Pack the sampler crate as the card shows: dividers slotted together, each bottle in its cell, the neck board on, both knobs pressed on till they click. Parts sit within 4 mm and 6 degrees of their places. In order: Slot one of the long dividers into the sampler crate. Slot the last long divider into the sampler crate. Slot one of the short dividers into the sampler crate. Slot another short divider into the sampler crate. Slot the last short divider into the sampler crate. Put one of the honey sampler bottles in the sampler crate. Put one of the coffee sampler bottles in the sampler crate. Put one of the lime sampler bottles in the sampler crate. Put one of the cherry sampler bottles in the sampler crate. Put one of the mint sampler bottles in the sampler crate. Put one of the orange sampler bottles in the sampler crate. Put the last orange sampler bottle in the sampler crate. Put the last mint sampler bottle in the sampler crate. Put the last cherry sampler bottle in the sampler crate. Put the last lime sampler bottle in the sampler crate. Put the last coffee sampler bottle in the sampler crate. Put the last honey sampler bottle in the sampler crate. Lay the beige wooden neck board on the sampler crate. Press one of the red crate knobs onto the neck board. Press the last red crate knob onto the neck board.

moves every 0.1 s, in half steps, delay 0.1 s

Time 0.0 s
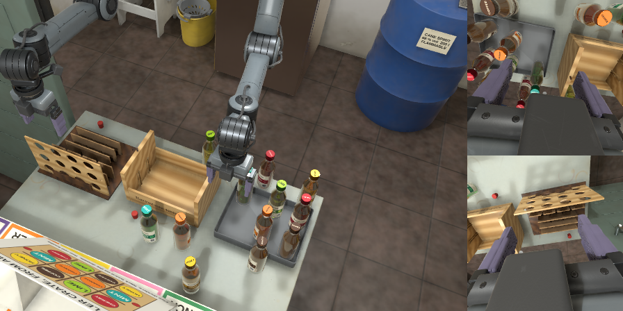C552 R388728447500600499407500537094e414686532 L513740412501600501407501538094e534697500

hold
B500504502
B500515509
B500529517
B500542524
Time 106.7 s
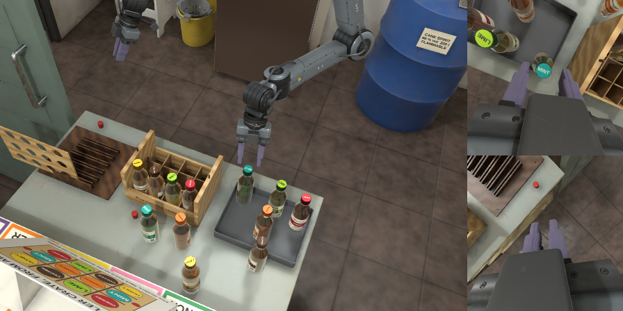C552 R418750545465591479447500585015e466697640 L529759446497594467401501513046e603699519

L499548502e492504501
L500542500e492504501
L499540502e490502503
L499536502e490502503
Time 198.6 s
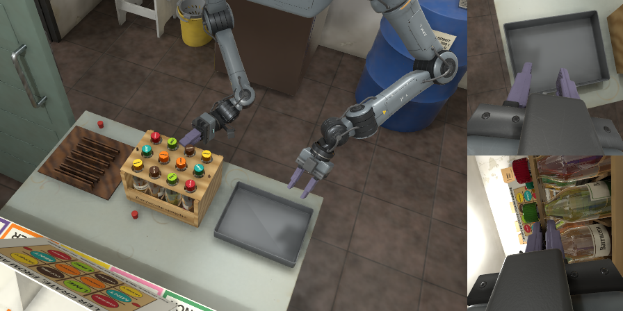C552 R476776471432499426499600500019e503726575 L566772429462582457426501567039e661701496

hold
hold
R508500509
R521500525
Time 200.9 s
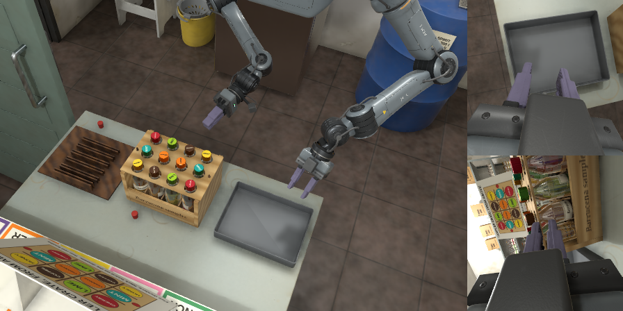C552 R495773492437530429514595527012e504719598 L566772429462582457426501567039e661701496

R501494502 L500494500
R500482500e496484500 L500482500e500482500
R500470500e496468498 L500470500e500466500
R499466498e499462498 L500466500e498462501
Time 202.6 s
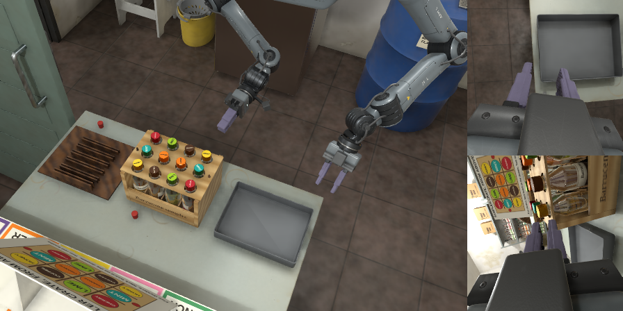C552 R510765481449530419509595529012e502712588 L590764430469582451416501555039e672694509

B504519566
B503517561
B502514552
B502511540
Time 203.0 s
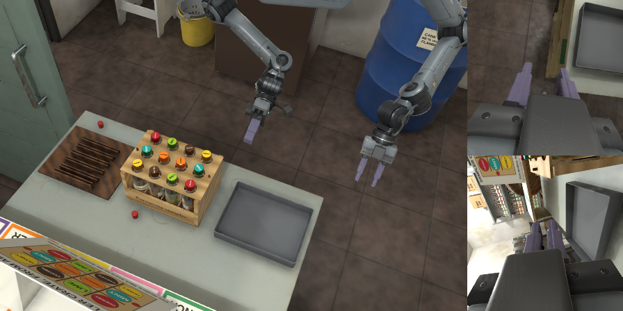C552 R531765470465530411504595530012e503712574 L620764436479582446407501538039e685693530

R498500500 B502507525
hold
hold
hold
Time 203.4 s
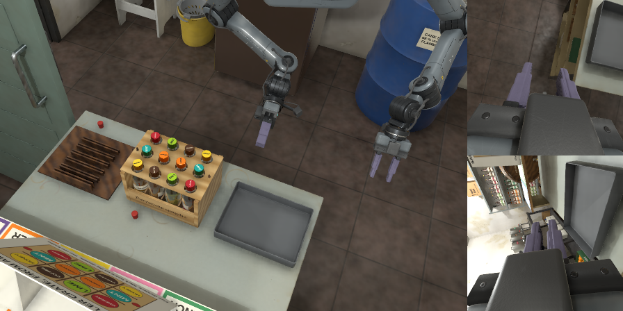C552 R539766468471530409502595531012e503712568 L629764439482581445405501532039e689693540

hold
hold
hold
R477480490506502499524
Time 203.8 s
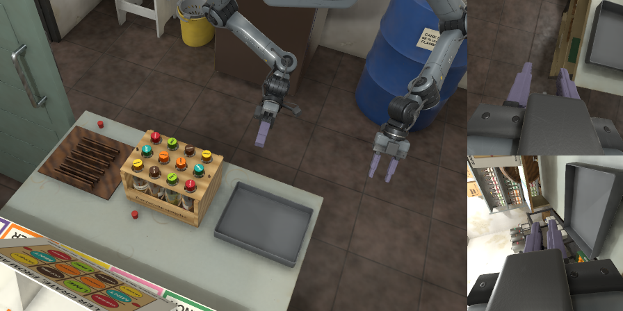C552 R538766468471530409502595531012e503712568 L628764439482582445405501532039e688694539

R454464481512504497500
R431468471520504496500
R418480464526506495500
R407488459530508495500e450500487
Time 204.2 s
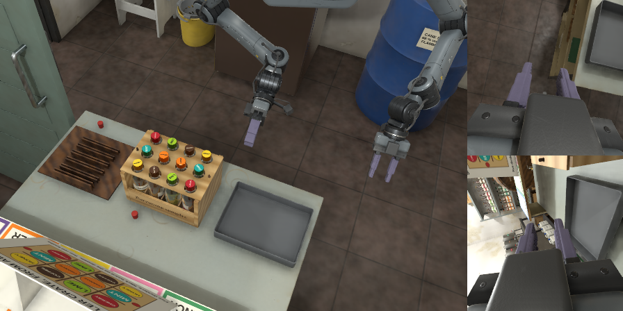C552 R527760463469541414505591542035e496711569 L628764439482582445405501532039e688694539

R401492458532508495500e451504477
R399494458530508495500e453504473
R401496458527506493500
R403498460527506493500
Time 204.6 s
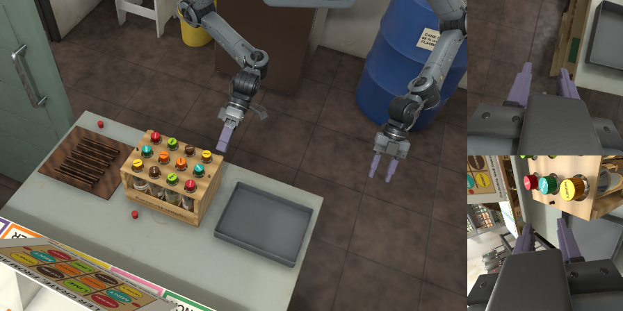C552 R505758454467560428511579561036e485711565 L628764439482581445405501532039e688694539

R401496460526508495500
R401496458526506495500
R403498456526506495500
R401498458526506495500
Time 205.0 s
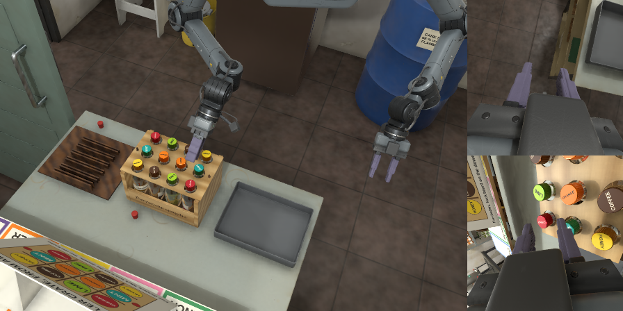C552 R483758444467575443517565574036e475711557 L628764439482581445405501532039e688693539

R401500458526506495500
R400508462528508495500
R406520461532508495500
R414536464533508493500
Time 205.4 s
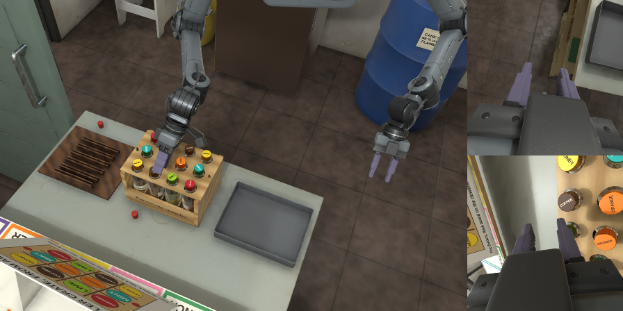C552 R458760434467588465525544586036e481717543 L629764439482582445405501532039e688694539

R420552468533508493500
R433572477535508492500
R446586483536510494500
R465596489532508495500
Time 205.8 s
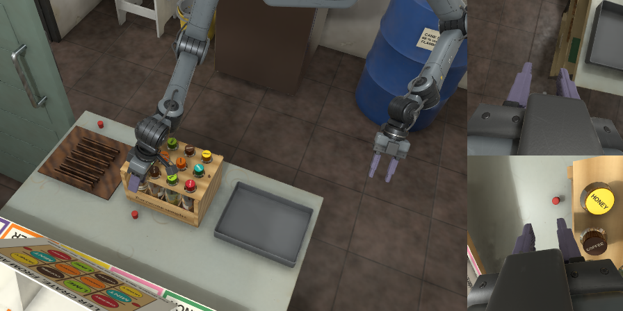C552 R444773429471595488532521592036e483718525 L628764439482581445405501532039e688694539

R478600496528506495500
R490588503522506496500
R496570504514504499500
R498558504508502499500
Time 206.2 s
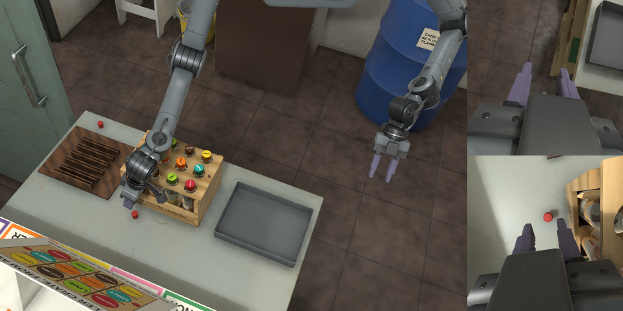C552 R440793428474596509537502593036e481715507 L628764439482581445405501532039e688694539

R500548504
R500528500
hold
R500500500
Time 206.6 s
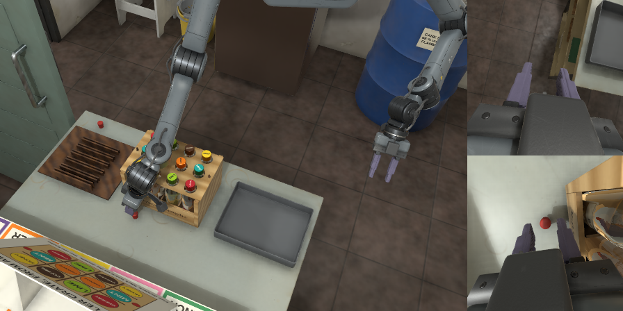C552 R440801428474596511537500593036e482713501 L628764439482582445405501532039e688694539

hold
hold
hold
R502518498
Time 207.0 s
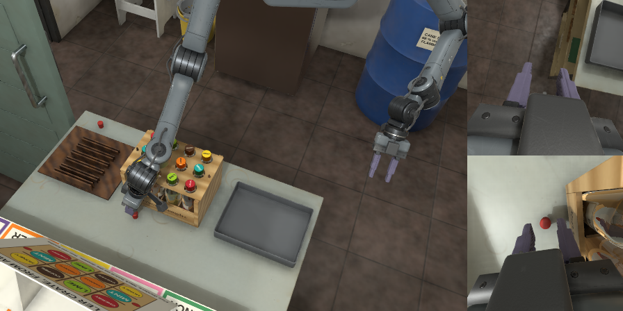C552 R440801429474596511537500593036e482713501 L628764439482582445405501532039e688694539

R502536496
R502538496
R502534498
R500534500
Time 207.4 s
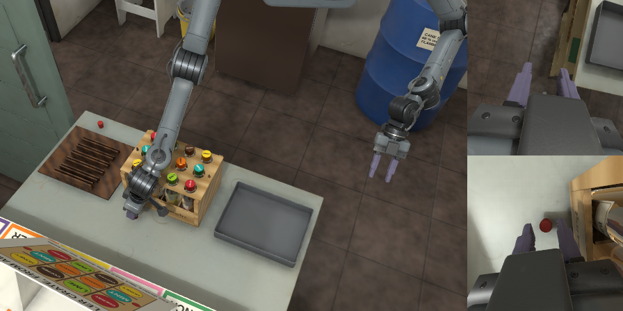C552 R440808428474596511537499593036e482711496 L628764439482582445405501532039e688694539

R500532500
R500516498
hold
R500500500
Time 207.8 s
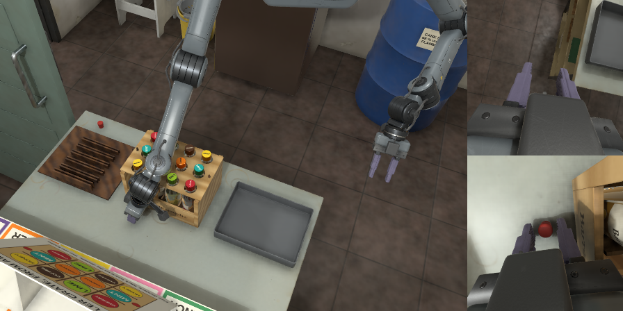C552 R440813428474596511537500593036e482708490 L628764439482582445405501532039e688694539

R500502500500500500474
R500500500
hold
hold
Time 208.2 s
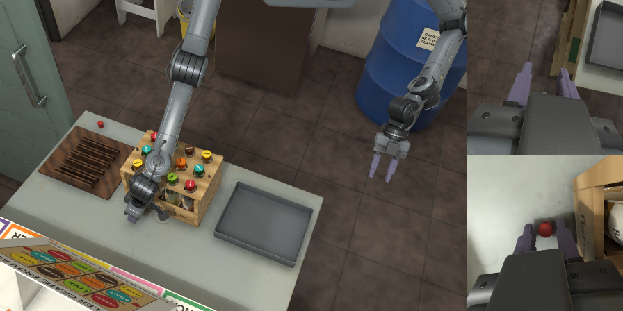C552 R440813428474596511537500593026e482708490 L628764439482582445405501532039e688694539

hold
hold
R500488500
R500464500e496520543
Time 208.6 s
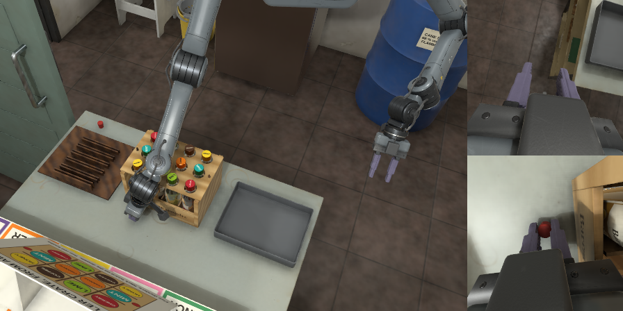C552 R440812428474596511537500593019e482709492 L628764439482582445405501532039e688694539

R500440502e494524557
R498422502
R498410504500500500500
R499404508
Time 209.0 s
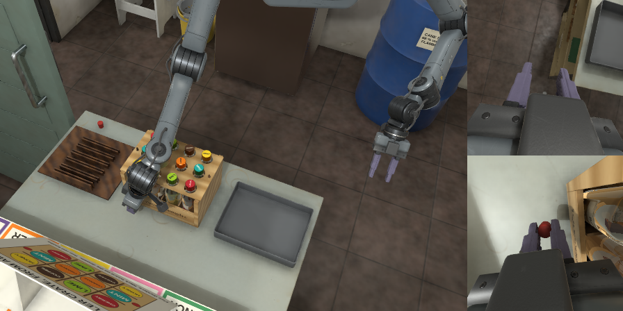C552 R440799428474596510537500593019e481713501 L628764439482582445405501532039e688694539

R500402516
R500404518
R501406528
R500410540
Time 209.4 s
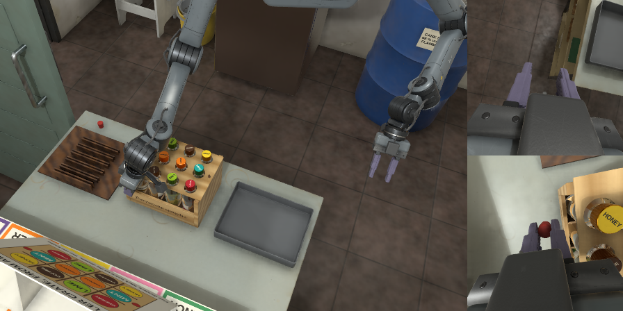C552 R441777432474596510537500593019e478715512 L628764439482582445405501532039e688694539

R499420554
R501432566
R502448580
R501464592e505500586
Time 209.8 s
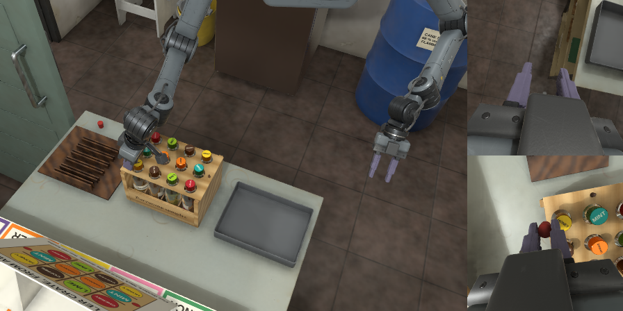C552 R441760444474596510537501593019e474716525 L628764439482582445405501532039e688694539

R501482594
R502502584
R502518562
R501528532
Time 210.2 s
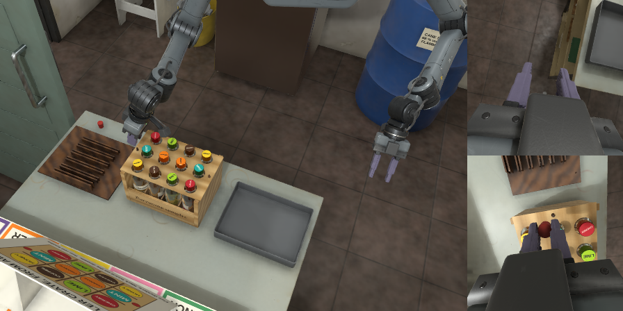C552 R442758464474596510537500593019e476715543 L628764439482582445405501532039e688693539

R501530510
R500526500
R500518500
R500508500
